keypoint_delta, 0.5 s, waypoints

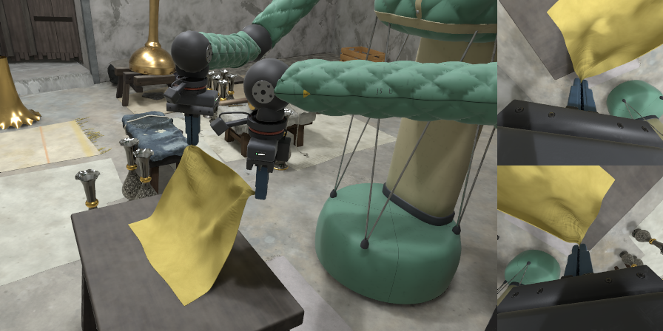R -116 395 871, 0 100 -1, -99 0 17, 2. L 44 396 644, 0 100 0, 18 0 98, 2. Camera 1055, 2 47 88, 100 -5 0

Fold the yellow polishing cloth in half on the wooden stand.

R499394498497499502506499501 L498393499501500496502500505
